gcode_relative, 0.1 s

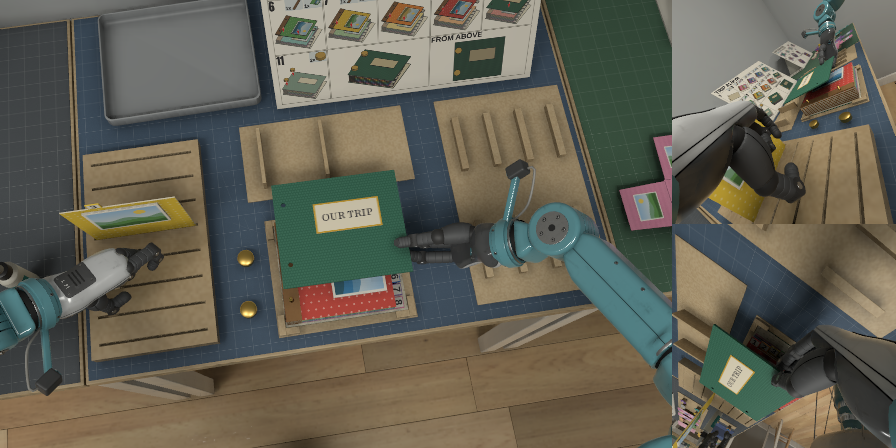R 511 -273 73, 16 98 -8, -1 -8 -100, 0, tips 15 42 123, 21 53 125, 4 53 125. L 506 93 80, 12 -32 -94, -57 75 -33, 27, tips 16 -18 107, 16 -77 107, 6 -43 74. Base. Camera 275 -143 979, 29 -4 -95, -14 -99 0

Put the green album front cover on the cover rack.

T1 G91 G1 X11.8 Y1.6 Z0.5
T2 G91 G1 X0.0 Y0.0 Z0.0 A0.0 B0.0 C0.0 S27.2
